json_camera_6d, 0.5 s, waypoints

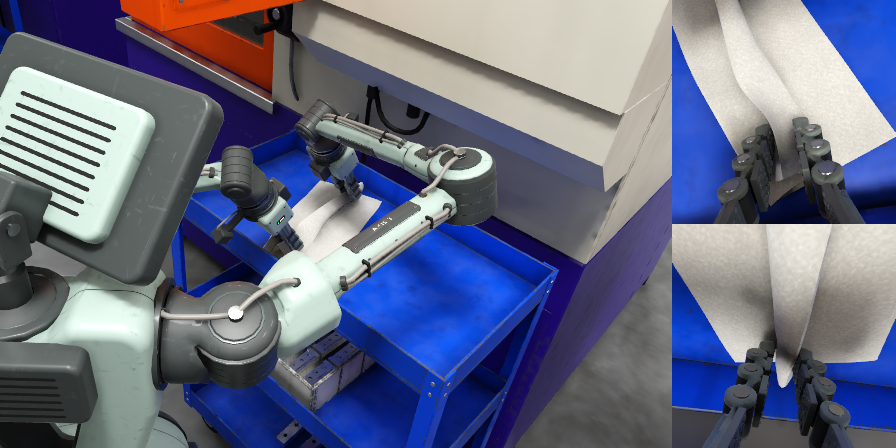R 27 -70 1252, 25 43 87, -72 -51 46, 18. L -84 30 1098, 24 43 87, 73 52 -46, 18. Camera 1450, 10 -80 -60
{"right": {"position": [0.027, -0.070, 1.252], "rotation": [-0.645, 0.741, -0.187, -0.724, -0.512, 0.462], "gripper": 0.018}, "left": {"position": [-0.084, 0.030, 1.098], "rotation": [0.644, -0.742, 0.184, 0.725, 0.516, -0.456], "gripper": 0.018}}

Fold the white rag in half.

{"right": {"position": [0.020, -0.075, 1.256], "rotation": [-0.649, 0.738, -0.187, -0.722, -0.519, 0.457], "gripper": 0.048}, "left": {"position": [-0.087, 0.025, 1.098], "rotation": [0.644, -0.742, 0.184, 0.725, 0.516, -0.456], "gripper": 0.048}}
